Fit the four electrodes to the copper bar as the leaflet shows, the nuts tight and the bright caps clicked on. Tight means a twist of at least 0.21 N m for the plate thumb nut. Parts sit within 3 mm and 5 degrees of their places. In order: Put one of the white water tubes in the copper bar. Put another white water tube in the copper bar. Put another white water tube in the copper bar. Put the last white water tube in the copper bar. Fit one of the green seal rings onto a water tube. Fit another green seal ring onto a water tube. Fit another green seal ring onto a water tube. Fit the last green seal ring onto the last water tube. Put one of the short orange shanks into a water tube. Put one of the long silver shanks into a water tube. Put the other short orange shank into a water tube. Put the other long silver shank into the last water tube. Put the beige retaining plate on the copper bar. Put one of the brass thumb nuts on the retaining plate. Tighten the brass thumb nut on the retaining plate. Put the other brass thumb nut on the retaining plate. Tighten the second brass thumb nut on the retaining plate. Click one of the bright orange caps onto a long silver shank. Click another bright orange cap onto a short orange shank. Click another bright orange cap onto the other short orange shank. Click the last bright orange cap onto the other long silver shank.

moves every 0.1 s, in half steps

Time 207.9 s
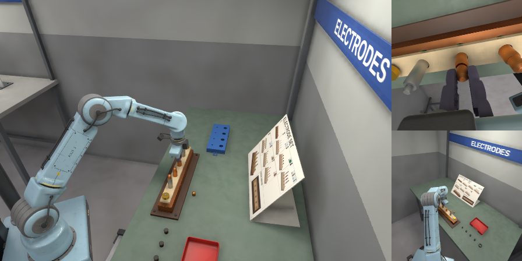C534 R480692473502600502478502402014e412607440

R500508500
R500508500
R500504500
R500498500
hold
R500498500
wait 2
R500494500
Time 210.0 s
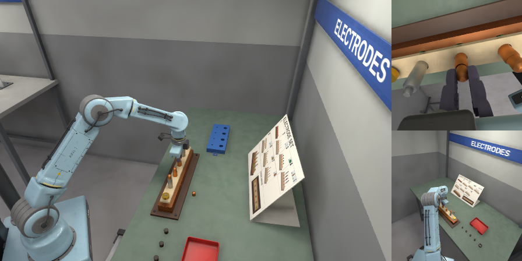C534 R480692473500600500477500403014e412608441

R500512500
R500512500
R500506500
R500498500
hold
R500496500
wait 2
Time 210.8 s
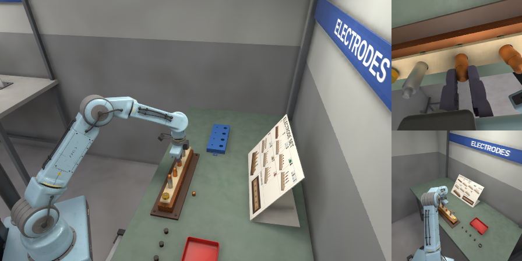C534 R480693473500600500477500403014e412608441

R500498500500500500513
R501498502
R501500502
hold
hold
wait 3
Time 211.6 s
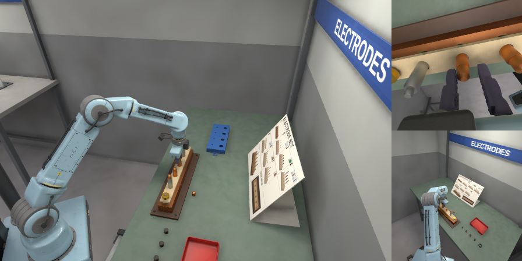C534 R480692473500600500477500403028e412608441

R499478503
R503454501501502502500
R513430480501514504500
R528430455503526508500
R540486433504532509500
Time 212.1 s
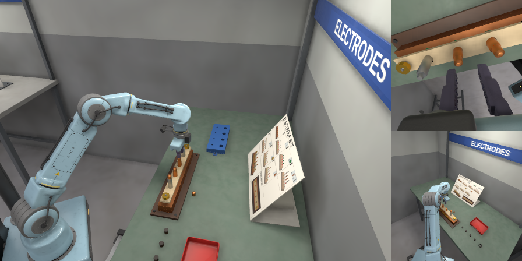C534 R482681470498600500470500405028e413605437

R545552420505536511500
R545590420505534511500
R541598425506532508500
R538598437504528507500
R531590446504526507500
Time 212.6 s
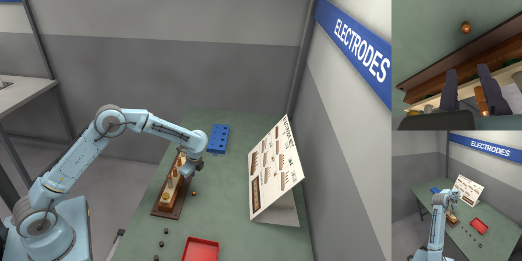C534 R494701448489599508440500420028e428614431

R522566464505520504500
R511540481504514502500
R504520492
R501506497
hold
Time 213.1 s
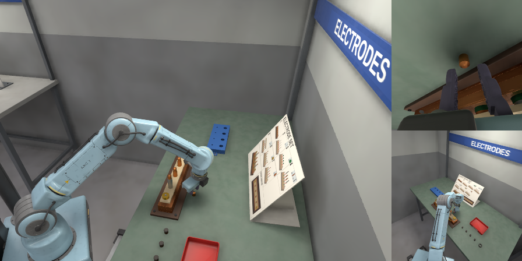C534 R498711443488599512432500427028e434620429

hold
hold
hold
R500512500
R498524501
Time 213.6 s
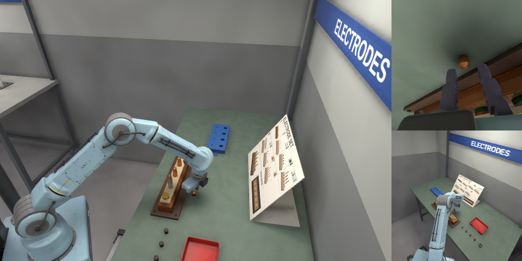C534 R497713443488599512432500427028e434620429

R496530501e506516513
R496526501500500500472
R496516498
R498506497
hold
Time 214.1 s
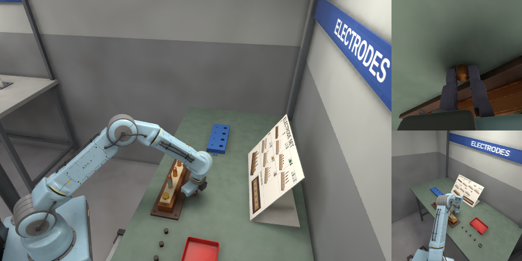C534 R496717443488599512432500427015e435622431

hold
hold
hold
R498478501
R498450508
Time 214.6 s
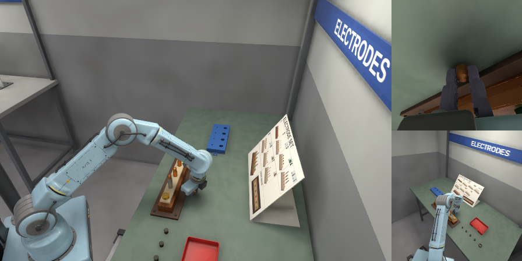C534 R496716443488599511432500427014e434621431

R492420532
R485402560
R477402585
R475416596
R474430606
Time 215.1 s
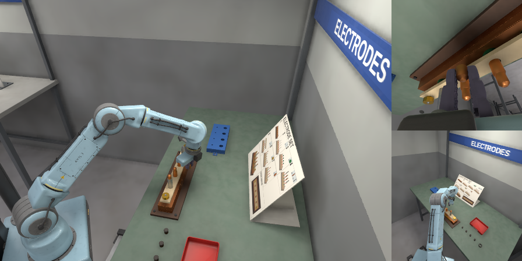C534 R491690463488599511432500427014e424613435

R471438615
R471456612
R473474601
R481494573
R488510544
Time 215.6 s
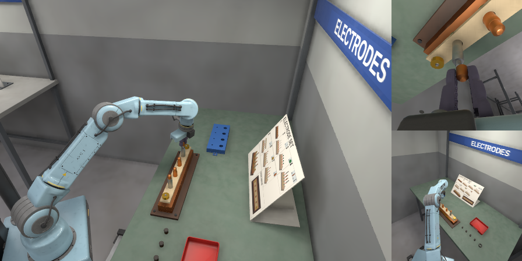C534 R484682489488599511432500427014e419617445

R497512517
hold
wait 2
R502502499
R500506500497498499500
R500512500
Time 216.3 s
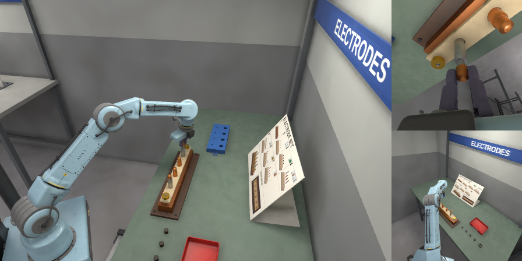C534 R484683490488599512432501427014e419619447

R500516500500500500500
R499514498
R499512498
R500508500
hold
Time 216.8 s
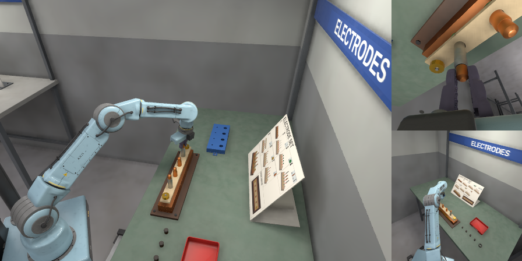C534 R484686490488599511432500427014e419619447

R500504500
R500500500
R500498500
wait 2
R500494500
R500490500
hold
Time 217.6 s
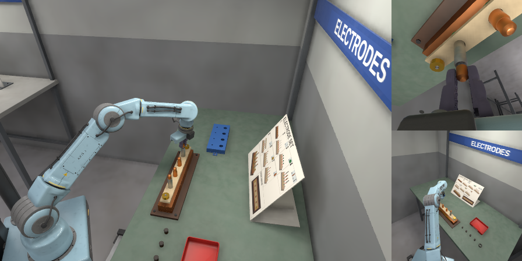C534 R484685490488599511432500427014e419619447

hold
hold
R500502500
R500504500501500497500
R500506500
R500504500
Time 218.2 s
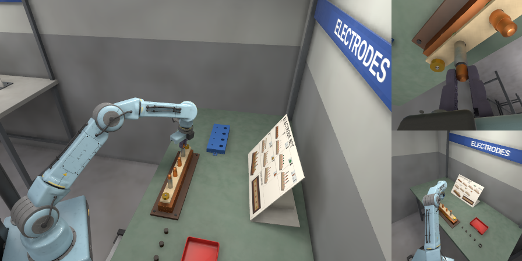C534 R484685490490599511432501427014e419618447

R502508499
R500510500
R500510500
R500512500
R500506500
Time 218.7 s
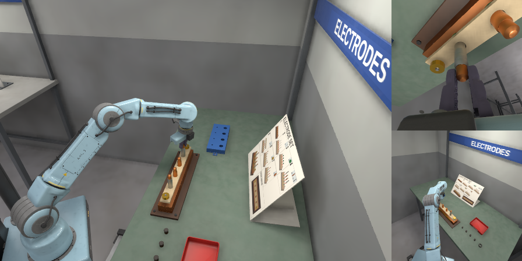C534 R484687490490599511432501427014e419619447

R500498500
R500498500500500500500
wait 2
R503498501500500500513
hold
R501498502
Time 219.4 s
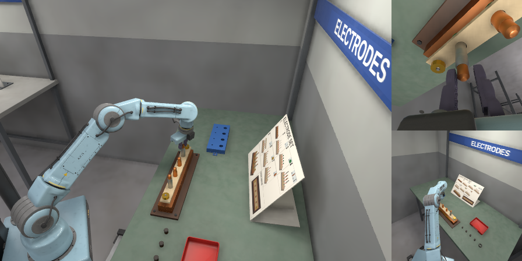C534 R485686490489599511432501427028e419619447

hold
hold
hold
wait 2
R501480502
R501456502500498500500
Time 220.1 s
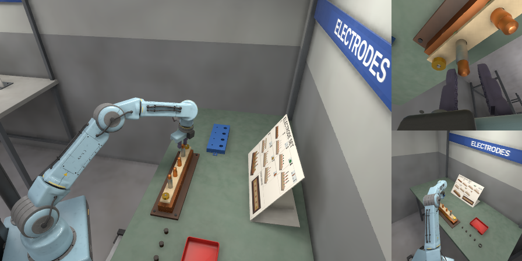C534 R485683490489599511432501427028e419619447

R487428494498488497500
R465412487494476494522
R439410480492466491500
R425424473493460490500
R417438468492458488500
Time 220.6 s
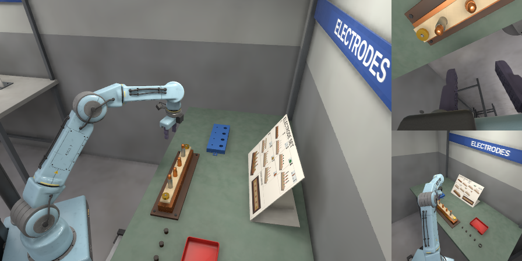C534 R471662485495600504455501411050e407604441

R420454469492458488500
R441476479494466492500
R465492487496476493500
R485500495498486497500
hold
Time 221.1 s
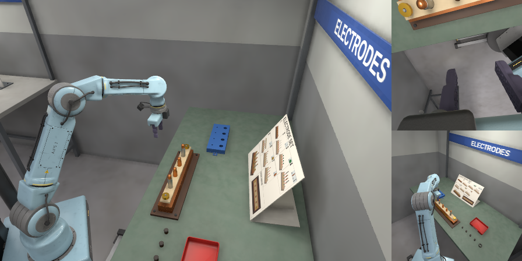C534 R460657481501600500477500403050e394593434

hold
hold
hold
hold
hold
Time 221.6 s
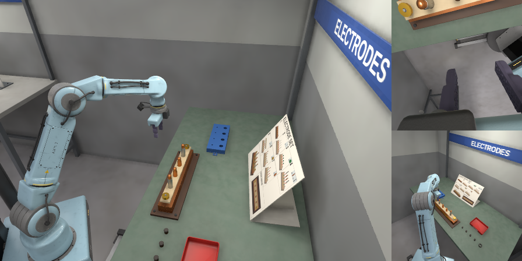C534 R460657481501600500477500403050e394593434

hold
hold
hold
hold
hold
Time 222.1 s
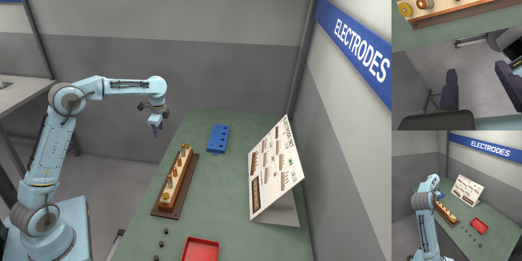C534 R460657481501600500477500403050e394593434

done
